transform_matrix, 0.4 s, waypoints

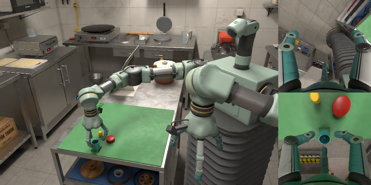R 649 -285 70, 0 0 -100, -24 97 0, 60, tips 0 -38 146, 33 19 146, -33 19 146. L 493 229 303, 0 0 -100, 35 -94 0, 142, tips 0 82 146, 71 -41 147, -71 -41 147. Base. Camera 883 589 779, -43 -77 -46, -86 50 -3
right matrix: -0.971 -0.240 -0.001 0.649 -0.240 0.971 0.001 -0.285 0.001 0.001 -1.000 0.070; gripper: 0.060; thumb: 0.000 -0.038 0.146; index: 0.033 0.019 0.146; middle: -0.033 0.019 0.146
left matrix: 0.937 0.349 0.004 0.493 0.349 -0.937 0.004 0.229 0.006 -0.002 -1.000 0.303; gripper: 0.142; thumb: 0.000 0.082 0.146; index: 0.071 -0.041 0.147; middle: -0.071 -0.041 0.147
base: 0.000 0.000 0.000

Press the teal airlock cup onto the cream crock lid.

right matrix: -0.971 -0.238 -0.004 0.649 -0.238 0.971 0.001 -0.285 0.004 0.002 -1.000 0.050; index: 0.033 0.018 0.146; middle: -0.033 0.018 0.146
left matrix: 0.937 0.349 0.005 0.493 0.349 -0.937 0.004 0.229 0.006 -0.002 -1.000 0.303; thumb: 0.000 0.083 0.146; index: 0.070 -0.041 0.147; middle: -0.070 -0.041 0.147
